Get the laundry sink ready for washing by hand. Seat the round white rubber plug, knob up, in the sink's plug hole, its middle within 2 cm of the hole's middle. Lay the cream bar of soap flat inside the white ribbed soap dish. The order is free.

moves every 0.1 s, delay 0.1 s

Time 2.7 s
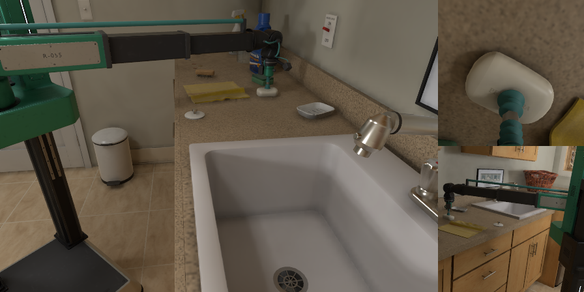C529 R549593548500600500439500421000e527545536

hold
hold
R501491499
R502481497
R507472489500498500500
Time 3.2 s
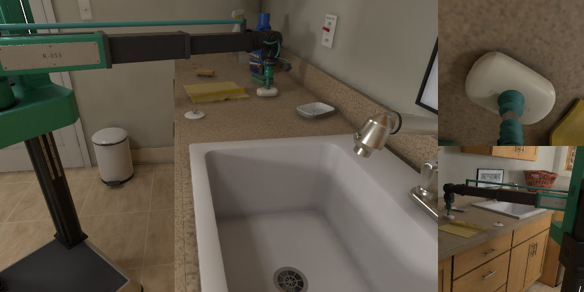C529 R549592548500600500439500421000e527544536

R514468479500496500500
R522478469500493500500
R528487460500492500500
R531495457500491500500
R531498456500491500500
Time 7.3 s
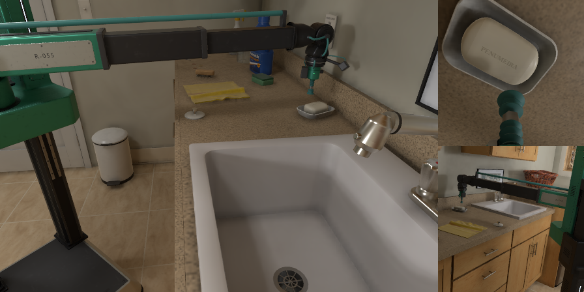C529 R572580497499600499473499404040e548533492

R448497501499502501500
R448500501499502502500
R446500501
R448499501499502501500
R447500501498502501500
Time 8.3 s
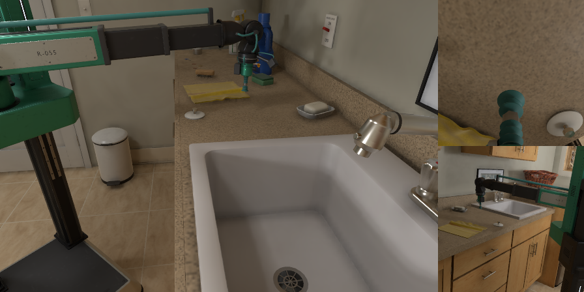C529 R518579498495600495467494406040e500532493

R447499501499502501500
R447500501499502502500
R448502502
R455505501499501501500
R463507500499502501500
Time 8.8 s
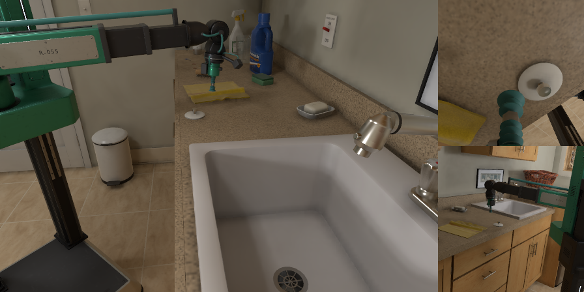C529 R490580499492599493465491407040e473533493

R478510500
R490511500499501501500
R497508500
R499503500500500501500
R500500500
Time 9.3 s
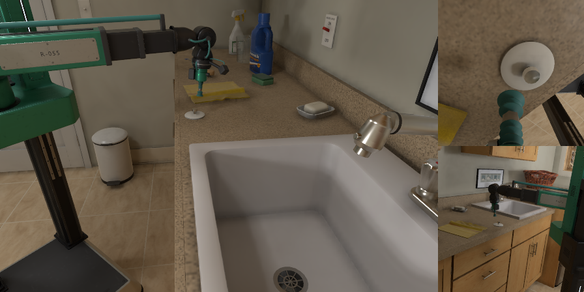C529 R482584499491599492463489408040e463537493

hold
R501501500500500500460
R502507498
R502514497
R501522496
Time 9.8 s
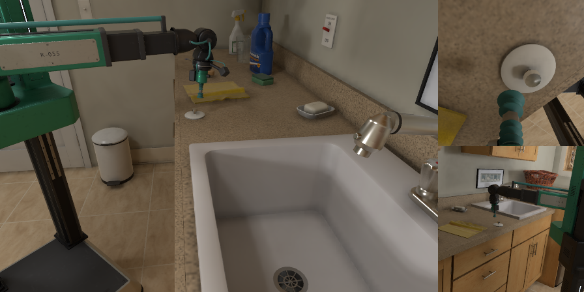C529 R482586499490599492463489408040e464538493

R500527496
R499524497
R498519498
R499511499
R499506500
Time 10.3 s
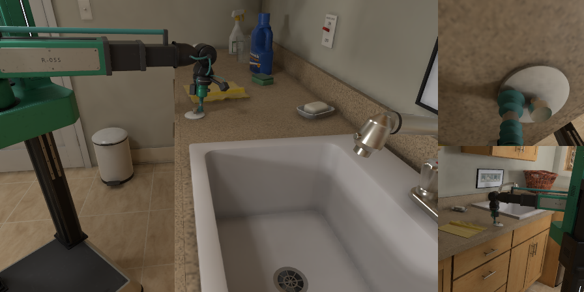C529 R482598497490599492463489408000e463548492

R500502500
R500501500
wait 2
R500498500
R500491500e500491499
R500483500e500483499
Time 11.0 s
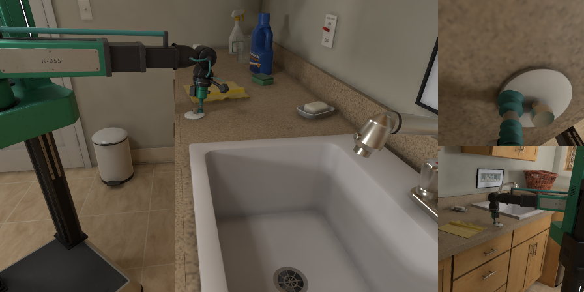C529 R482599497490599492463489408000e463549492

R500478500e500478500
R500480500e500480500
R500484500e500484500
hold
R500498500
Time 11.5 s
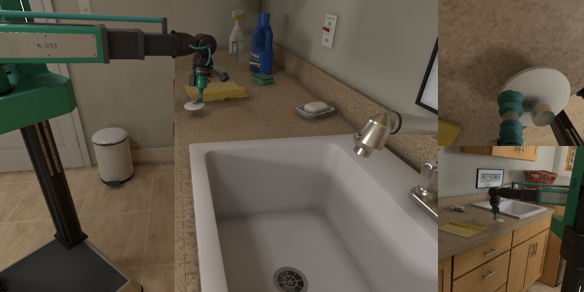C529 R482589497490599492463489408000e463539492

hold
hold
hold
R501491497500502500500
R503482492500503500500
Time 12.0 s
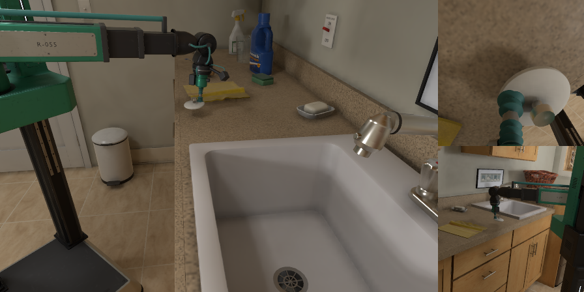C529 R482588497490599492463489408000e463539492

R508481479500504500500
R514486466500505501500
R519491457500506501500
R520495454499506500500
R521497452499506500500
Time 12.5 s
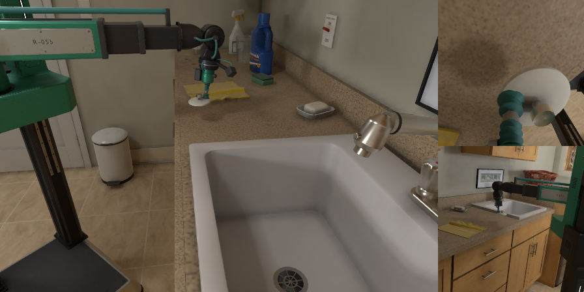C529 R490581479489599493453489412000e471532476

R521499451499506500500
R521500452500505500500
R521500451500505500500
R521500451499506501500
R521500451499506501500
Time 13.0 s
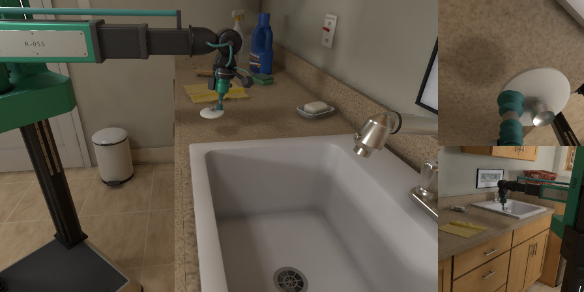C529 R500581455488599495445489417000e480532458

R521499451499506500500
R521499451499505500500
R521501452500505500500
R521503452500506501500
R521507453499506501500
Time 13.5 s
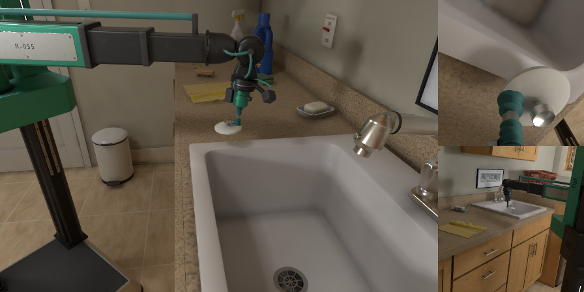C529 R511581429486599496437488423000e491532435

R522512454499506500500
R522518456500505500500
R522523458500505500500
R522528461499506500500
R521532465499506500500
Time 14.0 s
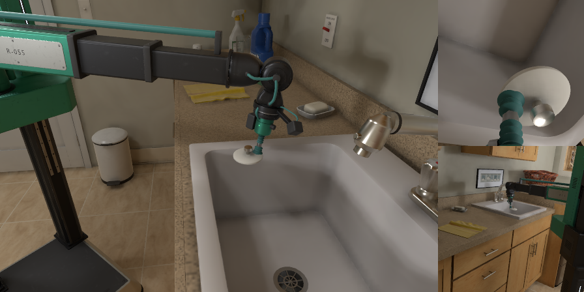C529 R523590405485599497429487431000e504539413

R519536469500506500500
R518539472500506501500
R519542473500506501500
R518542474500505500500
R518542474499505500500
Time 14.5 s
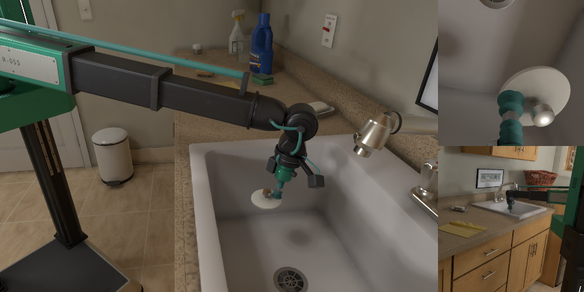C529 R533611389484599498422486439000e516557397

R518542474499506500500
R518542474500506500500
R517541475500506500500
R515536479500505500500
R513529481500505500500
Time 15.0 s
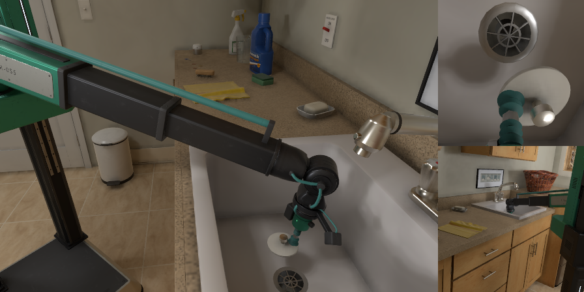C529 R543634375483599499416485448000e527578384

R509522486500505501500
R507514491499504501500
R503506496
hold
hold
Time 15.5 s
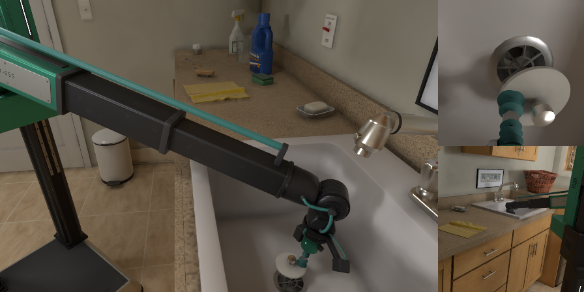C529 R547642369482598500413484453000e532588377

hold
R502506499
R503513497
R504518496
R504520497
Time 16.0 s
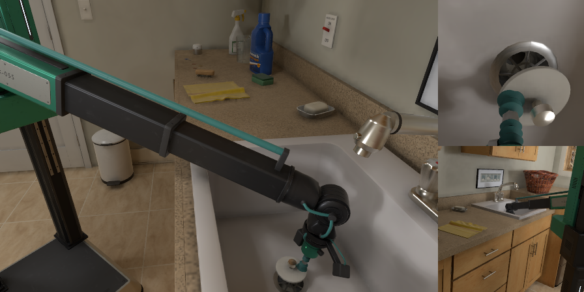C529 R547646369482598500413484453000e533590377

R502518498
R501514498
R500509499
R500505500
R500502500
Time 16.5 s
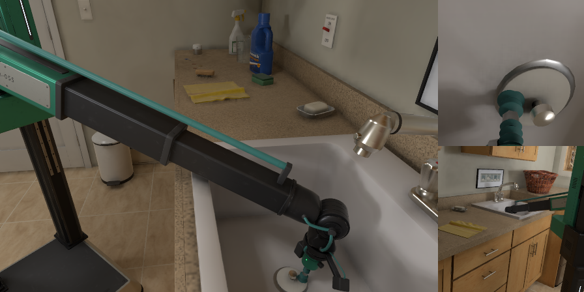C529 R548654368482598500413484453000e534598375

hold
hold
R500501500500500500530
hold
hold
hold
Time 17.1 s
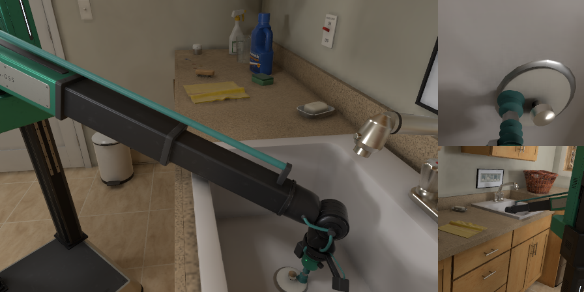C529 R548654368482598500413484453000e534598375

hold
hold
R501497500
R502492500
R503483500
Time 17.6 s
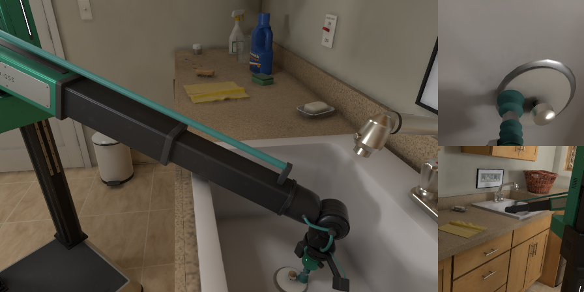C529 R548653368482598500413484453040e534598376

R504474500
R503465501
R499457503
R492455505
R486455507
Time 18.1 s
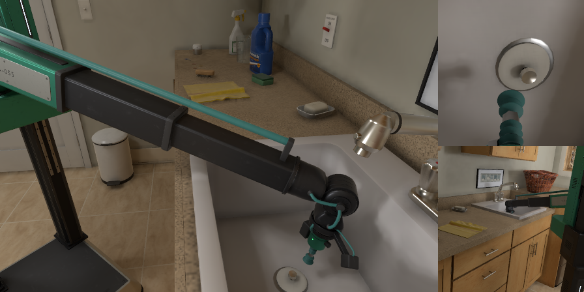C529 R549636369482598500413484453040e535584376

R481456508
R481457509
R480456509
R480457509
R481458508
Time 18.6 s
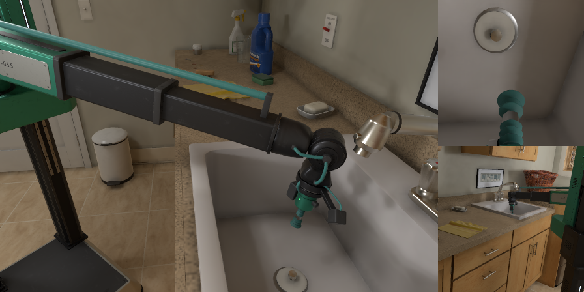C529 R538609374483598500413484453040e523558381

R482461508
R485466507
R488475505
R493484503
R497494501
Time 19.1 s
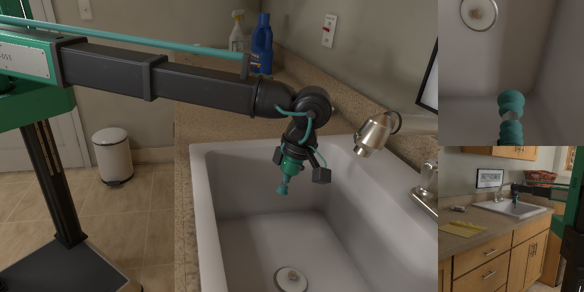C529 R531594377482598500413484453040e515544385

hold
R500500500
hold
hold
hold
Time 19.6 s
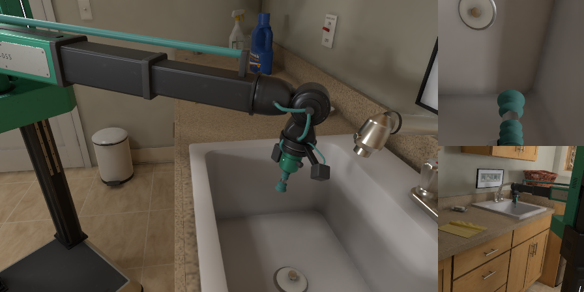C529 R531593377482598500413484453040e515544385

hold
hold
hold
hold
hold
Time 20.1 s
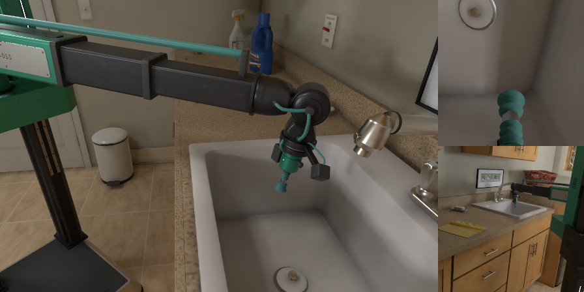C529 R531593377482598500413484453040e515544385

done
